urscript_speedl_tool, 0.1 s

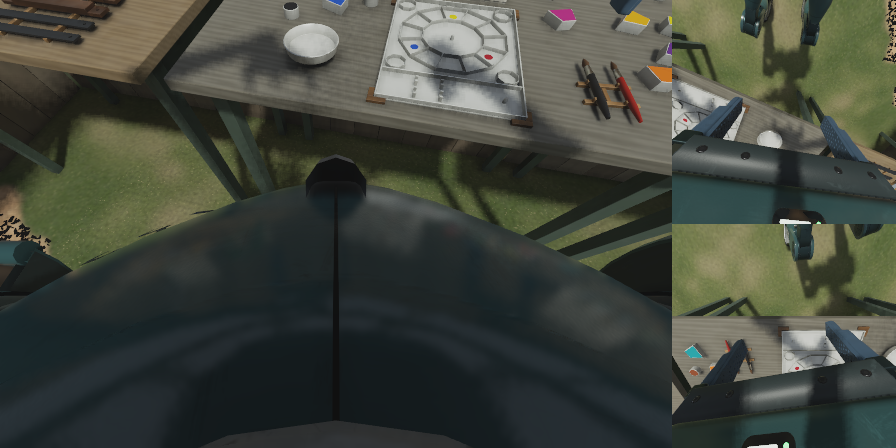R 318 114 271, 0 100 0, -100 0 0, 110. L -49 47 260, 0 100 0, -100 0 0, 110. Base. Head 0 66. Camera 339, 0 91 41, 100 0 0

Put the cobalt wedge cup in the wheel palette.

speedl(in_tool([0.000, 0.000, 0.000, 0.00, 0.00, 0.00]), a=5) # right
rq_move(0) # right
speedl(in_tool([0.000, 0.000, 0.000, 0.00, 0.00, 0.00]), a=5) # left
rq_move(0) # left
set_base([0.211, -0.174, -0.21])
set_head([0.00, 0.00])
